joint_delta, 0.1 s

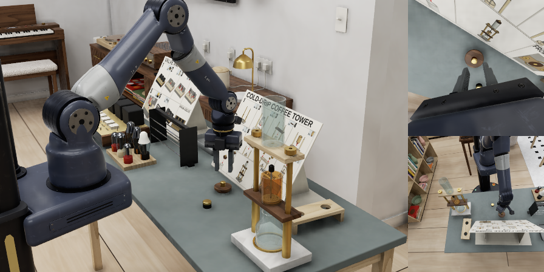R joints 5 58 82 -1 40 -34, 545 -43 83, 0 -1 -100, 50 -87 1, 34. Torso joints 573. Base. Camera -497 -1098 762, 63 69 -36, 73 -68 -2

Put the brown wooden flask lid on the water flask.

R497516494500488502500 B500500500
